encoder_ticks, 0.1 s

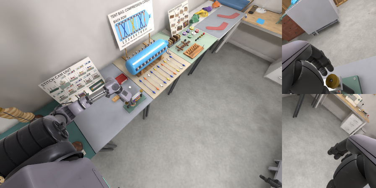R joints -8 59 125 41 -68 32, 455 -425 329, 0 0 -100, 100 0 0, 96, tips 15 -12 123, 26 105 124, 5 106 125, -16 106 122, -40 102 103. L joints -9 40 103 72 -75 -66, 363 368 129, -2 1 -100, -34 94 2, 41, tips 15 -19 124, 23 -75 125, 5 -75 125, -11 -40 66, -27 -38 59. Torso joints 802. Base. Head 45 62. Camera 205 46 916, 33 33 -88, 71 -71 0
1959,2716,3470,2511,1269,2409,96,15,-12,123,26,105,124,5,106,125,-16,106,122,-40,102,103,1944,2499,3221,2866,1193,1300,41,15,-19,124,23,-75,125,5,-75,125,-11,-40,66,-27,-38,59,802,0,0,2048,2561,2754

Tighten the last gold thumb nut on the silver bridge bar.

1959,2715,3470,2510,1268,2409,96,15,-12,123,26,105,124,5,106,125,-16,106,122,-40,102,103,1846,2512,3298,2759,1378,1565,40,15,-20,124,23,-74,125,5,-75,125,-11,-40,65,-27,-38,59,802,0,0,2048,2562,2752
